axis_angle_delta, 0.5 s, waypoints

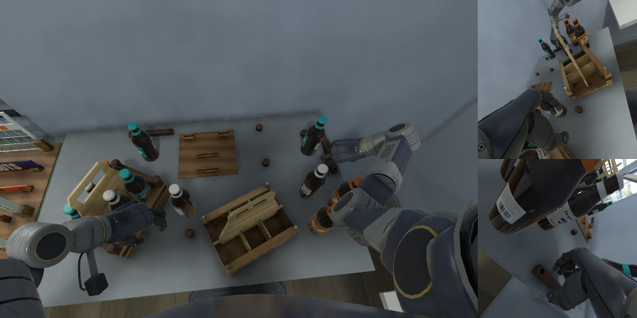R 479 -394 39, 36 -8 -93, 0 100 -9, 36, tips 15 21 124, 24 72 126, 6 72 126, -10 40 66, -21 39 59. L 250 203 173, -1 0 -100, -58 81 1, 41, tips 15 -19 124, 24 -75 125, 6 -74 125, -10 -40 66, -21 -39 59. Base. Head -6 60. Camera 98 -7 774, 49 -5 -87, -10 -99 0

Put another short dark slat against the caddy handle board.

right position: -0.1 0.0 -2.0; thumb: 0.0 0.0 0.0; index: 0.0 0.0 0.0; middle: 0.0 0.0 0.0; ring: 0.0 0.0 0.0; little: 0.0 0.0 0.0
left position: 0.0 0.0 0.0; gripper: 4.1; thumb: 0.0 0.0 0.0; index: 0.0 -0.1 0.0; middle: 0.0 0.0 0.0; ring: 0.0 0.0 0.0; little: 0.0 0.0 0.0
base: 0.0 0.0 0.0
head: -0.1 0.0
